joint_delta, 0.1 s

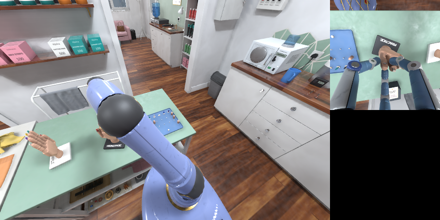R joints -50 30 -36 87 26 71 -50, 493 239 210, -6 13 -99, 53 85 8, 24, tips 0 -20 146, 17 10 146, -18 10 146. Torso joints 526. Base. Camera 13 117 731, 62 -30 -72, -43 -90 0

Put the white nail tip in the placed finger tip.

R502493498486494519506502t500500500i500500500m499501501
